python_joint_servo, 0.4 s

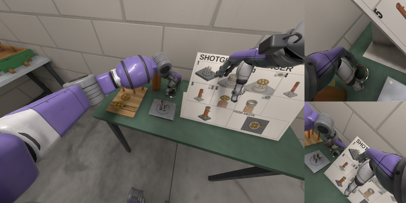R joints 126 55 -80 125 -108 80 -124, 487 -131 232, 0 0 -100, 97 26 0, 96, tips 15 -12 123, 21 106 124, 4 106 125, -13 107 122. L joints 93 25 -67 81 51 -62 22, 631 36 40, 0 0 -100, -87 50 0, 82, tips 15 2 124, 24 -95 126, 6 -96 125, -10 -40 66. Torso joints 394. Head 17 50. Camera 172 23 449, 62 19 -76, 29 -96 0
right.servo_j([2.207, 0.957, -1.391, 2.175, -1.877, 1.392, -2.163])
right.gripper.move(0.096)
right.move_thumb(0.015, -0.012, 0.123)
right.move_index(0.021, 0.106, 0.124)
right.move_middle(0.004, 0.106, 0.125)
right.move_ring(-0.013, 0.107, 0.122)
left.servo_j([1.615, 0.443, -1.163, 1.414, 0.897, -1.076, 0.382])
left.gripper.move(0.082)
left.move_thumb(0.015, 0.002, 0.124)
left.move_index(0.024, -0.095, 0.126)
left.move_middle(0.006, -0.096, 0.125)
left.move_ring(-0.010, -0.040, 0.066)
torso.move(0.394)
head.move(0.299, 0.867)

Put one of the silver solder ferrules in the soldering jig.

left.servo_j([1.586, 0.437, -1.169, 1.388, 0.878, -1.039, 0.372])
